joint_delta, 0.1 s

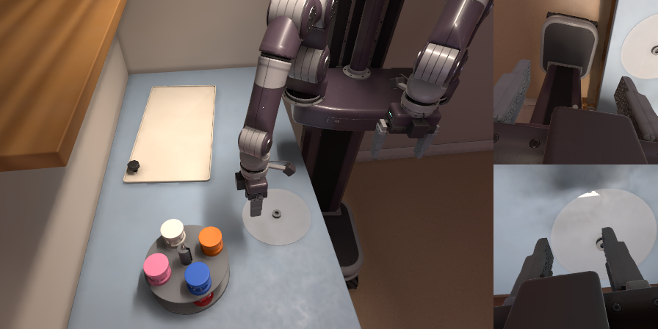R joints 27 6 61 84 -1 29 52, 366 -344 142, 1 -1 -100, -98 -21 -1, 56. L joints -34 -4 38 90 0 56 34, 350 -7 323, 0 0 -100, 0 -100 0, 94. Torso joints 774. Base. Camera 914 -360 853, -70 0 -72, 0 100 0

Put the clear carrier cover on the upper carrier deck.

R458449550576500431541500 L500500500500500499500500 B500500500
